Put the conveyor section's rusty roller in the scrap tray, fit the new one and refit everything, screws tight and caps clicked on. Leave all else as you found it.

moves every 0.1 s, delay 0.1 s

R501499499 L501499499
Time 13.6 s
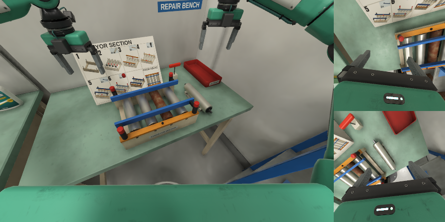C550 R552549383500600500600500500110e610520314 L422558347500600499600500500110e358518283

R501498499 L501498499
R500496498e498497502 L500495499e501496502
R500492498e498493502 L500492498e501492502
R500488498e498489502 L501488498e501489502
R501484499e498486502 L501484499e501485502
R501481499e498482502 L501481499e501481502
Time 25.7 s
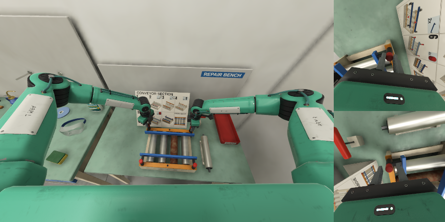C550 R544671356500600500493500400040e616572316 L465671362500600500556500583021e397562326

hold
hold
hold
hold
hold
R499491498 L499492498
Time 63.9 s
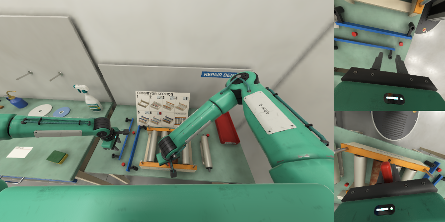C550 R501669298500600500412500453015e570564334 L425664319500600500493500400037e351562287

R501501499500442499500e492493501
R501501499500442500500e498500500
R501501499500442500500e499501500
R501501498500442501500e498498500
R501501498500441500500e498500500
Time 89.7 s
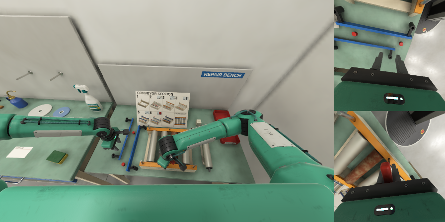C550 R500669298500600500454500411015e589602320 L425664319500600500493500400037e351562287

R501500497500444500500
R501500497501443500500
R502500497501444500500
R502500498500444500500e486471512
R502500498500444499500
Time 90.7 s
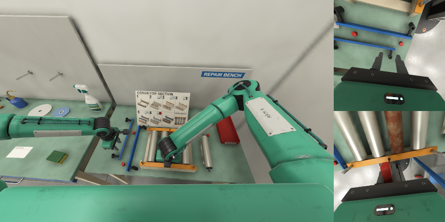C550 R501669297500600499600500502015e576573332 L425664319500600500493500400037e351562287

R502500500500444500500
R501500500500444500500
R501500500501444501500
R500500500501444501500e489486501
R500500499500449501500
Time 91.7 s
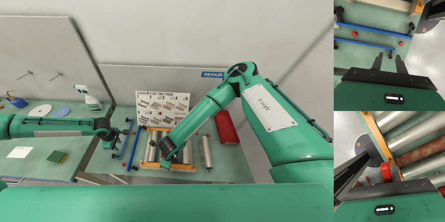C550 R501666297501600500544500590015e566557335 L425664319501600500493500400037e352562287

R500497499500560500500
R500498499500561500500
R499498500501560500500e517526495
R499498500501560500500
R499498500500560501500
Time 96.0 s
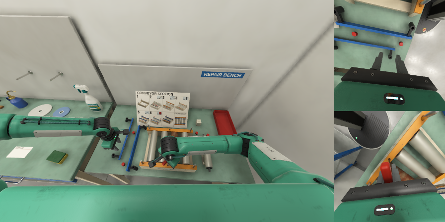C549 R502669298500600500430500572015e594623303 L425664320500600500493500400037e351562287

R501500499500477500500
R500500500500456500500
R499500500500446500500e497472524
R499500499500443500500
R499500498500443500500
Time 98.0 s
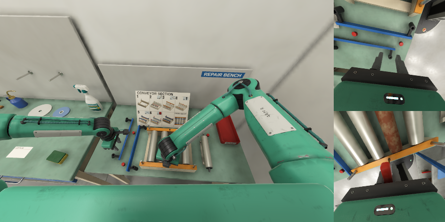C550 R501669297500600500599500483015e575572333 L425664319500600500493500400037e351562287

R502500499501444500500
R501500499501444500500e475472503
R501500499500443500500e478474502
R501500500500444500500e489488501
R501500499500443500500e499498499
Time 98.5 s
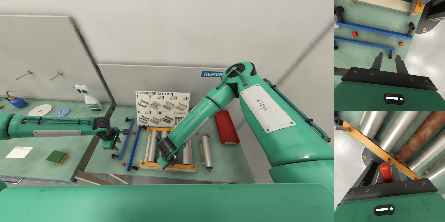C550 R501668297500600500564500577015e565558335 L425664319500600500493500400037e351562287

R500500499500447501500e499499500
R500500499500466501500
R499500498500488501500
hold
hold
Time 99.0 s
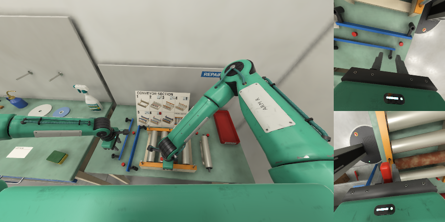C550 R501669297501600501508499600015e563556335 L425664319500600500493500400037e351562287

R500500498499503501500
R500500498499506501500
R500500498500508501500
R500498498500508501500
R500493498
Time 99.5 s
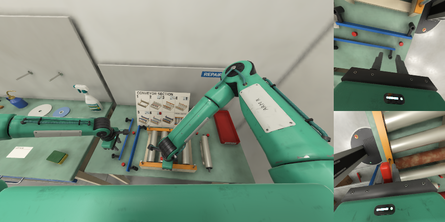C550 R502669297500600501516499599015e564557335 L425664319500600500493500400037e351562287

R500487498500503500500
R500488499500504500500
R501493502500508500500
R502496506500517500500
R502498510500527500500
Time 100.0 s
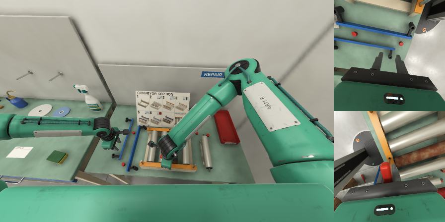C550 R501664298500600500528500596015e566555335 L425664319501600500493500400037e352562287

R502498515500539500500
R502498518500548501500
R502498520500553501500
R502499520500553500500
R502499521500554500500e517514496
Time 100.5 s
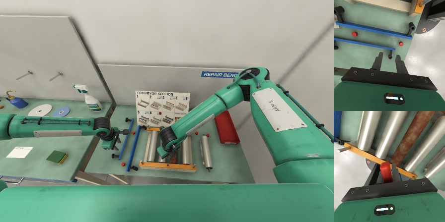C550 R502664307500600500589500546015e577561333 L425664319500600500493500400037e351562287

R502499520500554500500e516513496
R502498521501554500500e514512496
R502499520501553500500e512512496
R502499521500555500500e511512496
R502499520500555501500
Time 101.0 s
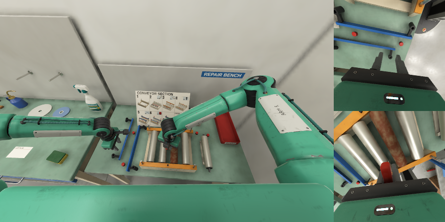C550 R503663319500600500587500451015e585568331 L425664319501600500493500400037e351562287

R503498520500554500500
R502498520501554500500
R502499520501554500500
R502499521501555500500
R502498521500554500500e504509497
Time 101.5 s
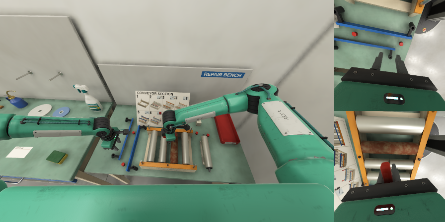C550 R503663330500600500504500400015e590575329 L425664319501600500493500400037e351562287

R502498520500554501500e502509497
R502499520501554501500e502509497
R502499520500554500500e501511497
R503499521500555500500e499509498
R503498520500554500500e499509498
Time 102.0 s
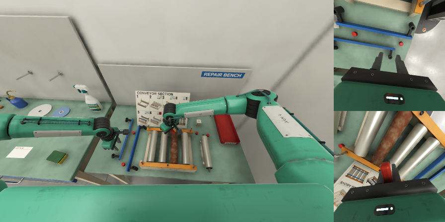C550 R504663342500600499418500443015e592580327 L425664319500600500493500400037e351562287

R502498520500554500500
R502499520500555500500
R502498520501554500500
R502499520501554500500
R502498520500551500500
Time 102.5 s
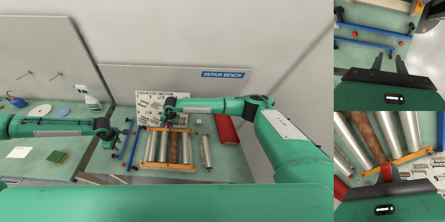C550 R505662353500600500408500538015e591586326 L425664319500600500493500400037e351562287

R502499518500547500500e494506500
R502499513500536500500e494503501
R501498508500525500500
R501498503500513500500
hold
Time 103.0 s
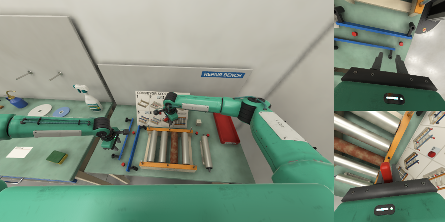C550 R505662361500600500452500588015e589589325 L425664319500600500493500400037e351562286

hold
hold
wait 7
R503506498500501500500
R505513496
R505513496
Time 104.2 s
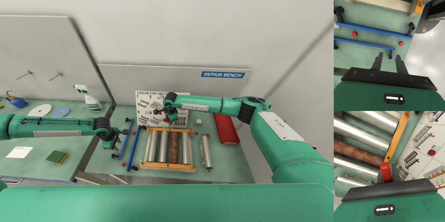C550 R505663361500600500453500588015e589589325 L425664319501600500493500400037e351562287

R503508498
R501504499
R500504499
R501506499
R501507499
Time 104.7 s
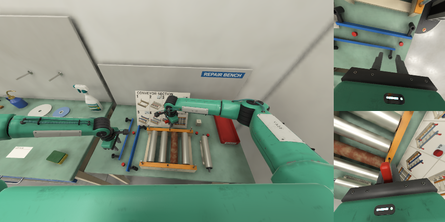C550 R506668360500600500453500588015e589592324 L425664319500600500492500400037e351562287

hold
hold
R501500499501476500500
R501500499501451500500
R501500500500441500500
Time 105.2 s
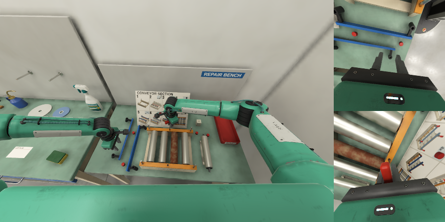C550 R506670360500600500443500582015e589592324 L425664319500600500493500400037e351562287

R500500500500441500500
R500500499500441500500
R500500499500441500500
R500500499500441500500e494489505
R500500498501440500500
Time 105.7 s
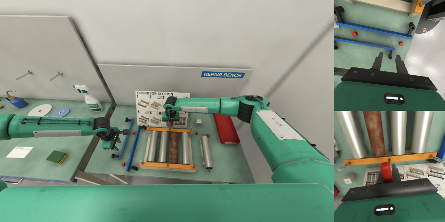C550 R506669361500600500401500487015e588587326 L425664319500600500493500400037e351562287

R500500498501440500500
R500500498500440499500
R500500498500441499500
R500500498500440500500
R501500497500441500500
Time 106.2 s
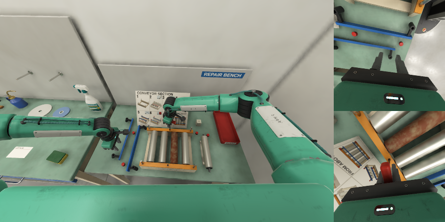C550 R505670360500600500466500406015e586582328 L425664319500600500493500400037e351562287

R501500497500440500500
R501500497500441500500
R502500497500440500500e496492503
R502500497500440500500
R502500497500441500500
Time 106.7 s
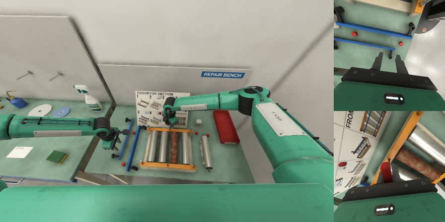C550 R505669359500600500568500427015e585578330 L425664319500600500493500400037e351562287

R502500498500441500500
R502500498500440500500
R503500498500440500500
R503500498500441500500
R503500499500440499500
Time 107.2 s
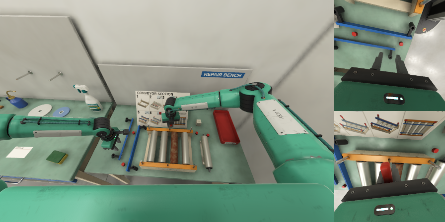C550 R506669359500600501596500527015e585574330 L425664319500600500493500400037e351562287

R503500499500445499500
R502496499
R501492498500501500500e499495501
R500490498500530500500e499495501
R500492498499550500500e500499500
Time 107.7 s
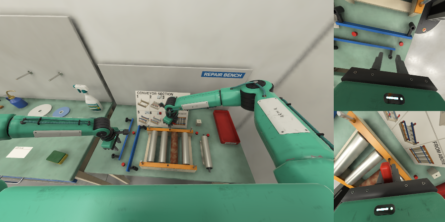C550 R506668359500600501560500580015e585572330 L425664319501600500493500400037e351562286

R499495498499558500500
R498497499500559500500
R498497500500560500500
R499497500500560500500
R500497500500559500500
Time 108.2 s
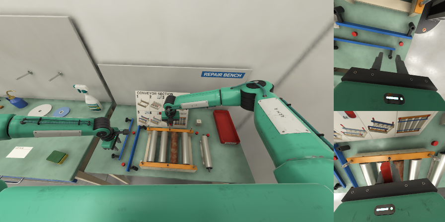C550 R505666359500600500600500491015e585573330 L425664319501600500493500400037e351562286

R500497500500559501500
R500497501501559501500
R500497501500560500500e498504500
R500498501500559500500
R500497501500560500500
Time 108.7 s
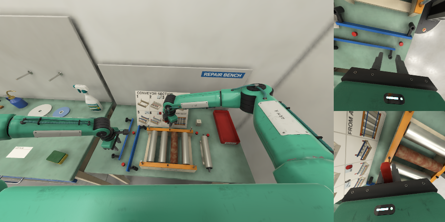C550 R505665360500600500538500408015e586575330 L425664319500600500493500400037e351562287

R501497501500560500500
R503497501500560500500
R503497500500560500500
R502497500500559500500e499505499
R501497500500560500500
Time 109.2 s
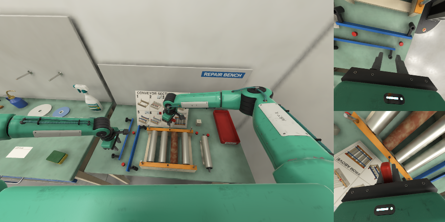C550 R505664361500600500435500424015e587579329 L425664319500600500493500400037e351562286

R502497500500560500500
R503498498500560500500
R503497498500560500500
R502497498500560500500
R502497499500560500500e501506498
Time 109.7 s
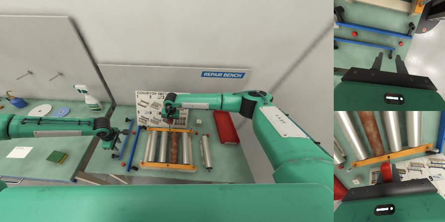C550 R505663361500600500403500524015e589582327 L425664319501600500493500400037e351562287

R502497498500560500500
R501497498500556500500
R501499498500536500500
R501499498500513500500
hold
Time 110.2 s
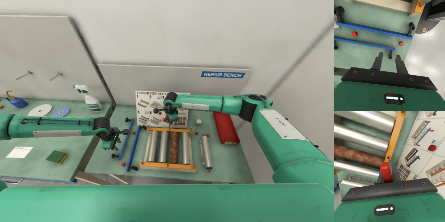C550 R506662361500600500464500593015e590586326 L425664319501600500493500400037e351562287

R501499499500500500500
hold
hold
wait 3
R503506497
R504512496
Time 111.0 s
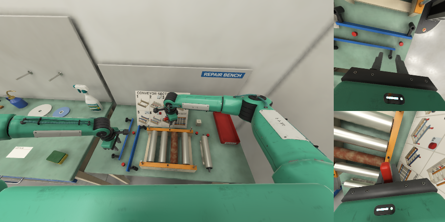C550 R506662361500600500466500594015e590586326 L425664319500600500493500400037e351562287

R504514497
R502511499
R501509499
R500507499
R501504499
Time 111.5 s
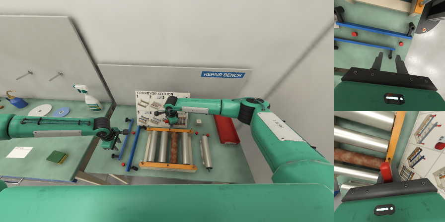C550 R507669360500600500466500594015e589589325 L425664319500600500493500400037e351562287

hold
hold
R501500499500477500500
R501500500500454500500
R500500500500445500500e495489505
R500500500501444500500
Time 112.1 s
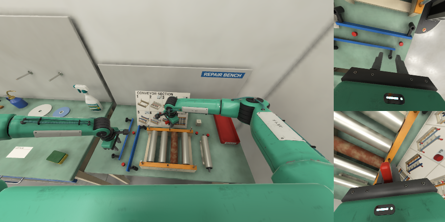C550 R506669360500600500438500578015e589589325 L425664319500600500493500400037e351562287

R500500500501444500500
R500500499500444500500
R499500499500444500500
R499500499501443500500
R499500498501443500500
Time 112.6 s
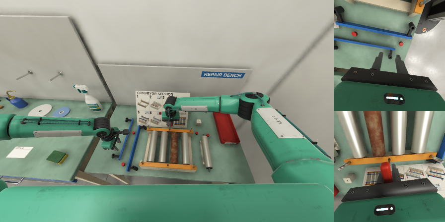C550 R506669361500600500401500487015e587584328 L425664319500600500493500400037e351562287

R500500498500444500500e495490504
R500500498500444500500
R500500497500444500500
R500500497501443500500
R501500497500444500500
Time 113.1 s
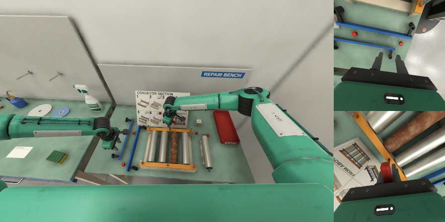C550 R505669360500600500462500408015e585579329 L425664319501600500493500400037e351562287

R501500497500444500500
R501500497500444500500
R502500497500444500500
R502500497500443500500
R502500497500443500500
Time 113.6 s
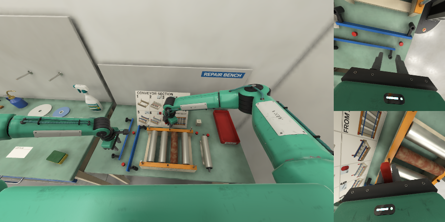C550 R505669359500600500559500420015e585576330 L425664319500600500493500400037e351562287

R502500497500444500500e497493502
R503500498500444500500
R503500498500444500500
R503500498500444500500
R503500499500443499500
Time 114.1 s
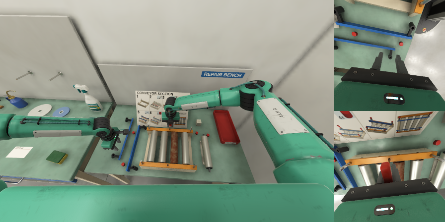C550 R506669359500600500599500511015e585572331 L425664319501600500493500400037e351562287

R503500499500443499500
R503499499500449500500
R502496499
R501492498500502499500
R500490498500530499500e498495501
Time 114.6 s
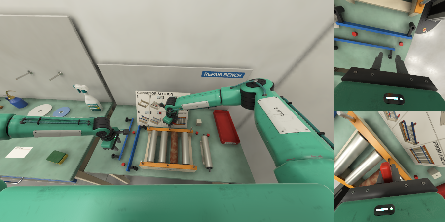C550 R507669359499600500556500583015e585571331 L425664319501600500493500400037e351562286

R499492498500550500500e500497500
R498495498500558501500
R499497499500559501500
R499497500500560500500
R499497500499560500500
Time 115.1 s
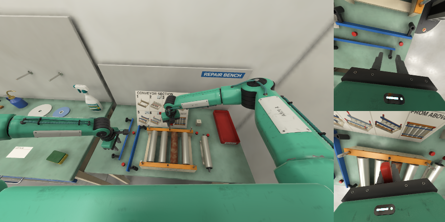C550 R506666359500600500599500514015e585571331 L425664319501600500493500400037e351562287

R499497500500560500500
R499498500500560500500e498503500
R499497501500560501500
R500497501500560501500
R501497501500560500500
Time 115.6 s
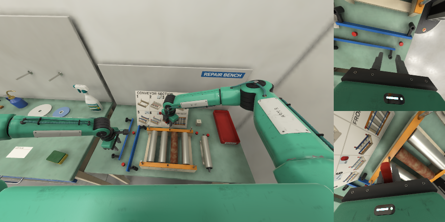C550 R505665360500600500558500418015e585572330 L425664319501600500493500400037e351562286

R501497501500559500500
R501497501500560500500
R502497501500560500500e501503499
R502497501500560500500
R502497501500560500500
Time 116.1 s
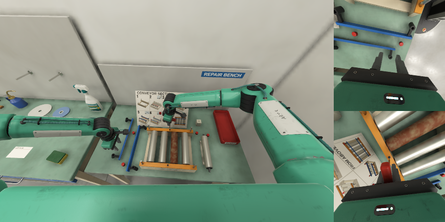C550 R505664361500600500453500412015e586575330 L425664319501600500493500400037e351562286

R503498500500561500500
R503497499500559500500
R503497499500560500500
R502497499500560500500e500505499
R502497498500559500500
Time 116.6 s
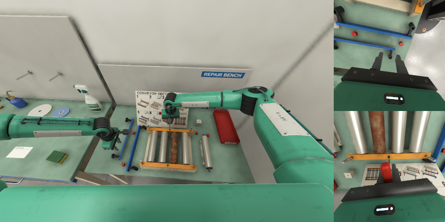C550 R505663361500600500400500503015e588578328 L425664319500600500493500400037e351562286

R502497498500560500500
R502498498499559500500
R502497498499556500500e501506498
R502498498500535500500
R501499498500513500500
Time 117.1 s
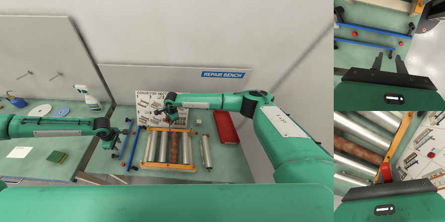C550 R506662361500600500455500589015e589582327 L425664319501600500493500400037e351562286

hold
R501499499
hold
hold
R501499499501501500500
hold
